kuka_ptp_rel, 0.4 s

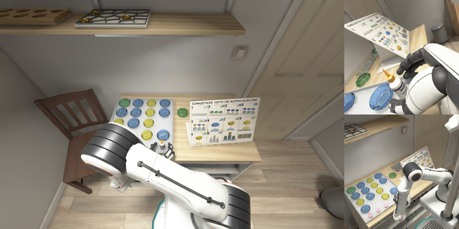R joints -71 54 117 -84 92 -141, 409 218 52, 90 -17 -40, -17 -99 2, 65, tips 21 23 176, 34 109 178, 9 110 178, -14 57 94, -30 55 84. Torso joints 586. Base. Head 0 50. Camera 17 159 828, 64 0 -77, 0 -100 0

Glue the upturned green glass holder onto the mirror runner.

PTP_REL {A1 -2.52, A2 -2.38, A3 1.61, A4 2.16, A5 1.01, A6 -0.81}
GRIP(102.7)
SET_thumb({thumb_x -0.1, thumb_y -17.6, thumb_z 0.0})
SET_index({index_x -1.0, index_y 18.2, index_z 0.1})
SET_middle({middle_x 0.0, middle_y 18.0, middle_z 0.1})
